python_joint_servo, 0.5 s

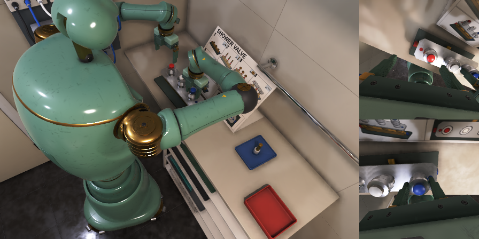R joints 99 24 -106 100 -118 89 -130, 461 -79 914, 0 0 -100, 0 -100 0, 49. L joints 82 31 -71 99 125 -129 111, 490 135 984, 0 0 -100, 0 -100 0, 110. Torso joints 321. Base. Camera -110 -510 1762, 42 36 -84, 71 -70 6
right.servo_j([1.725, 0.414, -1.845, 1.737, -2.053, 1.556, -2.275])
right.gripper.move(0.049)
left.servo_j([1.432, 0.535, -1.233, 1.726, 2.176, -2.254, 1.939])
left.gripper.move(0.110)
torso.move(0.321)
base.move(0.000, 0.000, 0.000)

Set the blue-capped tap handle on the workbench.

right.servo_j([1.729, 0.414, -1.845, 1.739, -2.050, 1.559, -2.276])
right.gripper.move(0.037)
